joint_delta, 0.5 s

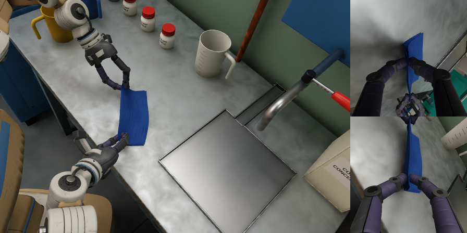R joints 71 -6 -91 99 -27 -40 133, 311 233 842, 27 82 -50, 82 8 57, 0, tips 0 -10 147, 0 7 148. L joints -50 59 71 143 -73 0 -65, 293 408 844, 57 -28 -77, 82 8 57, 0, tips 0 6 147, 0 -9 147. Torso joints 378. Camera 402 -98 1490, 7 54 -84, 99 5 12

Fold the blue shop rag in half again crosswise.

R477500476514532476477500t500518491i500472485 L493454490511499493463500t500481490i500525487
